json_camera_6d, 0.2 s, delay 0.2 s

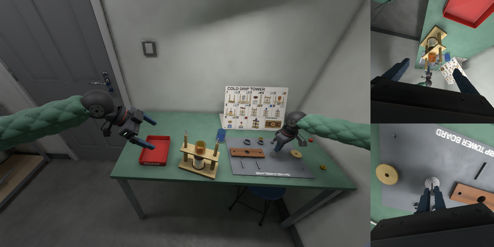R 525 144 804, 0 77 64, -89 29 -35, 12. L -129 41 556, 64 47 61, -9 -74 66, 109. Base. Camera 690, 0 -77 -64
{"right": {"position": [0.525, 0.144, 0.804], "rotation": [0.457, 0.568, -0.684, -0.889, 0.292, -0.352], "gripper": 0.012}, "left": {"position": [-0.129, 0.041, 0.556], "rotation": [-0.765, 0.477, 0.433, -0.086, -0.742, 0.665], "gripper": 0.109}, "base": [0.000, 0.000, 0.000]}

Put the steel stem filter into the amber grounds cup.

{"right": {"position": [0.522, 0.124, 0.789], "rotation": [0.457, 0.568, -0.684, -0.889, 0.291, -0.353], "gripper": 0.009}, "left": {"position": [-0.129, 0.041, 0.555], "rotation": [-0.765, 0.477, 0.433, -0.086, -0.742, 0.665], "gripper": 0.109}, "base": [0.000, 0.000, 0.000]}
